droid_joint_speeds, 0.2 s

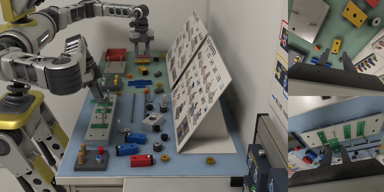R joints 95 36 -93 139 -104 90 -80, 317 -92 115, 29 1 -96, -6 100 0, 27. L joints 82 73 -81 98 -92 91 -42, 426 401 95, 0 0 -100, 92 40 0, 41. Torso joints 405. Base. Camera 583 -1149 676, -9 88 -46, 100 8 -3

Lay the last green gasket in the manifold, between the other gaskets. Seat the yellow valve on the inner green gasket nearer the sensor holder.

[-0.02, 0.00, -0.02, 0.00, -0.03, -0.01, 0.00, 0.87, -0.17, -0.03, -0.07, -0.04, -0.08, -0.23, -0.06, 0.63, 0.000, 0.000, 0.000, 0.00]
